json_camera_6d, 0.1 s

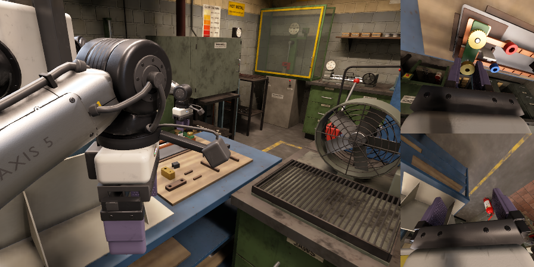R -82 101 314, -3 93 37, 5 37 -93, 94. L -86 -32 1201, -3 93 37, -62 27 -73, 27. Base. Camera 510, 3 -93 -37
{"right": {"position": [-0.082, 0.101, 0.314], "rotation": [0.999, 0.006, 0.053, 0.047, 0.366, -0.929], "gripper": 0.094}, "left": {"position": [-0.086, -0.032, 1.201], "rotation": [0.782, 0.248, -0.572, -0.623, 0.273, -0.733], "gripper": 0.027}, "base": [0.000, 0.000, 0.000]}

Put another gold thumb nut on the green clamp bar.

{"right": {"position": [-0.082, 0.101, 0.314], "rotation": [0.999, 0.006, 0.053, 0.047, 0.366, -0.929], "gripper": 0.094}, "left": {"position": [-0.086, -0.030, 1.202], "rotation": [0.782, 0.248, -0.572, -0.623, 0.273, -0.733], "gripper": 0.000}, "base": [0.000, 0.000, 0.000]}
